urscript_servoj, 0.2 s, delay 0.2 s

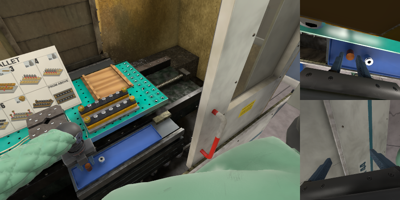R joints -28 53 -54 113 -69 -50 16, 240 -274 725, 81 8 -58, -57 -10 -81, 110. L joints 50 71 -87 109 63 -62 50, 569 458 885, 0 0 -100, 8 -100 0, 36. Torso joints 931. Base. Camera 135 370 1568, 64 -32 -70, -49 -87 -4
servoj([-0.4925, 0.9171, -0.9470, 1.9713, -1.1966, -0.8785, 0.2838]) # right
rq_move(0) # right
servoj([0.8681, 1.2326, -1.5209, 1.9094, 1.1081, -1.0818, 0.8717]) # left
rq_move(172) # left
set_torso([0.931])
set_base([0.000, 0.000, 0.0000])

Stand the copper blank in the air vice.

servoj([0.8626, 1.2285, -1.5217, 1.9022, 1.1057, -1.0762, 0.8706]) # left
rq_move(255) # left
set_base([0.000, 0.000, -0.0003])
